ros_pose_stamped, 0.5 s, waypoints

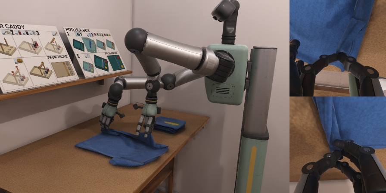R 669 89 849, 28 -4 -96, 14 99 0, 0, tips 0 -2 144, 23 2 144, 0 15 149, -23 -6 143. L 384 168 895, 1 7 -100, -14 -99 -7, 0, tips 0 11 144, 23 -78 145, 0 -6 144, -23 -77 145. Base. Camera -13 1366 1363, 33 -92 -22, -94 -34 4
right_pose: {position: {x: 0.6687, y: 0.0894, z: 0.8486}, orientation: {x: 0.067, y: 0.987, z: -0.012, w: 0.144}}
right_gripper: {position: 0.0000}
right_thumb: {thumb_x: 0.0000, thumb_y: -0.0023, thumb_z: 0.1435}
right_index: {index_x: 0.0230, index_y: 0.0017, index_z: 0.1438}
right_middle: {middle_x: 0.0000, middle_y: 0.0147, middle_z: 0.1488}
right_ring: {ring_x: -0.0230, ring_y: -0.0065, ring_z: 0.1431}
left_pose: {position: {x: 0.3835, y: 0.1683, z: 0.8946}, orientation: {x: -0.997, y: 0.069, z: -0.004, w: 0.036}}
left_gripper: {position: 0.0000}
left_thumb: {thumb_x: 0.0000, thumb_y: 0.0107, thumb_z: 0.1442}
left_index: {index_x: 0.0230, index_y: -0.0782, index_z: 0.1451}
left_middle: {middle_x: 0.0000, middle_y: -0.0060, middle_z: 0.1437}
left_ring: {ring_x: -0.0230, ring_y: -0.0773, ring_z: 0.1451}
base: {forward: 0.0000, left: 0.0000, turn_left: 0.000}

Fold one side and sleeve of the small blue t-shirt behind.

right_pose: {position: {x: 0.6693, y: 0.0964, z: 0.8445}, orientation: {x: 0.067, y: 0.986, z: -0.010, w: 0.149}}
right_thumb: {thumb_x: 0.0000, thumb_y: 0.0102, thumb_z: 0.1359}
right_index: {index_x: 0.0230, index_y: 0.0009, index_z: 0.1427}
right_middle: {middle_x: 0.0000, middle_y: -0.0014, middle_z: 0.1427}
right_ring: {ring_x: -0.0230, ring_y: -0.0066, ring_z: 0.1431}
left_pose: {position: {x: 0.3859, y: 0.1873, z: 0.8828}, orientation: {x: -0.997, y: 0.069, z: -0.002, w: 0.032}}
left_thumb: {thumb_x: 0.0000, thumb_y: 0.0003, thumb_z: 0.1397}
left_index: {index_x: 0.0230, index_y: -0.0778, index_z: 0.1453}
left_middle: {middle_x: 0.0000, middle_y: 0.0069, middle_z: 0.1377}
left_ring: {ring_x: -0.0230, ring_y: -0.0777, ring_z: 0.1452}
base: {forward: -0.0001, left: 0.0001, turn_left: 0.000}
